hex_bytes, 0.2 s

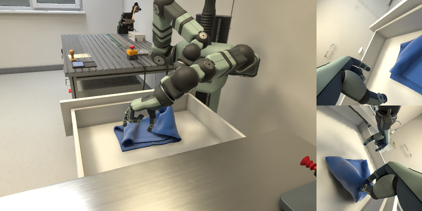R 47 350 722, -17 98 -6, -66 -16 -73, 0, tips 12 34 104, 13 48 105, 6 38 53, -8 36 47. L -48 353 551, -19 98 -6, 98 19 -5, 42, tips 12 -2 104, 13 -76 105, 6 -36 62, -8 -34 55. Camera 1221, 2 45 89, 100 -4 0

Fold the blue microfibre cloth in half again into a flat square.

8CF7328E5800800800FFF8008008008008008008008008008008008007FD8048008008008007BA800800800800800800800800800800800800
